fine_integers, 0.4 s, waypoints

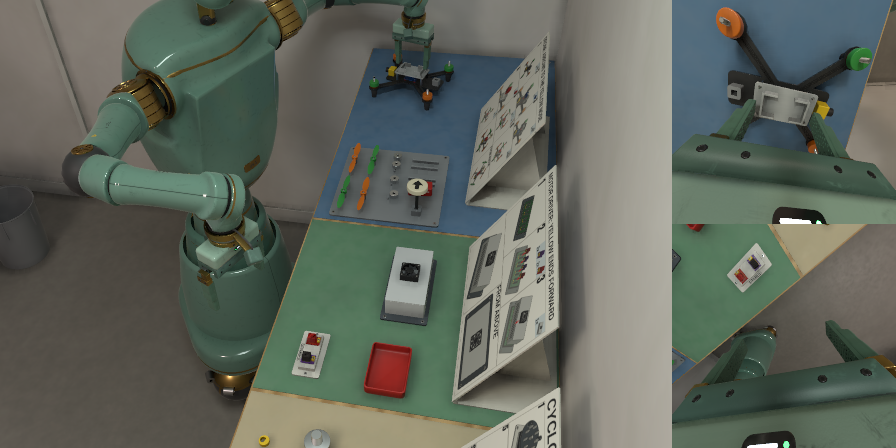R 539 -435 1067, 0 0 -100, 0 -100 0, 110. L 274 584 944, 0 0 -100, -99 -16 0, 76. Base. Camera 1234 -983 2006, -46 56 -68, 80 60 -4
53908,-43477,106663,31416,-6,-18,11000,27398,58388,94374,-23884,20360,31,7602,0,0,0

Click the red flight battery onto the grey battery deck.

53923,-43479,106650,31422,-9,-13,11000,27424,58377,97395,-23890,20352,13,7902,16,-8,0
